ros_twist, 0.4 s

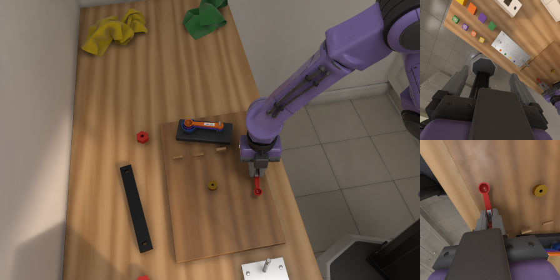R 331 -457 54, 3 4 -100, 80 -59 0, 13. L 525 -20 346, 0 0 -100, 0 -100 0, 94. Base. Camera 681 -154 848, -32 -47 -82, -81 59 -2

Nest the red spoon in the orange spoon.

right_twist: {linear: {x: 0.008, y: -0.141, z: 0.042}, angular: {x: -0.03, y: 0.03, z: -1.29}}
right_gripper: {position: 0.000}
left_twist: {linear: {x: 0.000, y: 0.000, z: 0.000}, angular: {x: 0.00, y: 0.00, z: 0.00}}
left_gripper: {position: 0.094}
cmd_vel: {linear: {x: 0.000, y: 0.000}, angular: {z: 0.000}}
